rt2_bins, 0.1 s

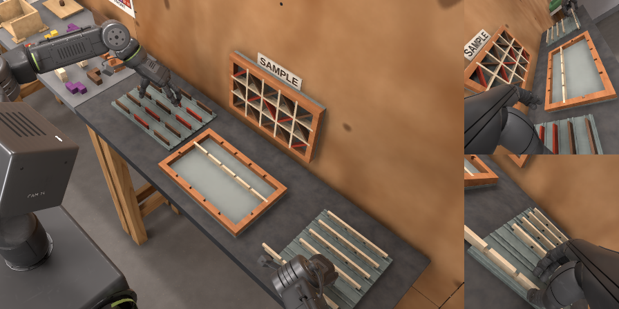R 460 -260 44, -1 0 -100, 100 1 -1, 17, tips 13 24 104, 19 53 105, 5 54 106, -9 33 55, -17 33 50. L 528 329 143, 0 0 -100, -50 86 0, 81, tips 13 11 103, 20 -89 104, 6 -90 105, -8 -33 56, -18 -33 50. Base. Camera 41 -435 995, 45 45 -78, 71 -70 0

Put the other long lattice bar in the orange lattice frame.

0 128 128 124 128 128 128 201 128 128 128 128 128 128 128 128 128 128 128 128 128 128 128 128 128 128 128 128 128 0 128 128 128 128 128 128 128 128 128 128 128 128 128 128 128 128 128 128
